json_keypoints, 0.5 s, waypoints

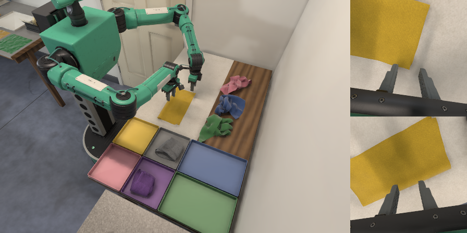R 508 76 100, 0 -2 -100, -25 -97 2, 38. L 589 248 66, 0 -1 -100, -7 100 -1, 40. Base. Camera 894 -696 1013, -26 56 -79, 91 42 0
{"right": {"points": [508.7, 78.0, 220.2, 515.5, 104.2, 99.7, 500.8, 48.2, 100.6]}, "left": {"points": [588.9, 249.2, 185.8, 586.7, 277.6, 65.4, 590.7, 217.5, 66.2]}, "base": [0.0, 0.0, 0.000]}

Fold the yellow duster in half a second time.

{"right": {"points": [476.1, 194.8, 202.1, 478.4, 219.0, 81.0, 472.0, 161.4, 83.3]}, "left": {"points": [592.1, 251.4, 166.0, 591.6, 277.6, 45.1, 593.2, 217.4, 47.1]}, "base": [0.0, -0.2, 0.000]}
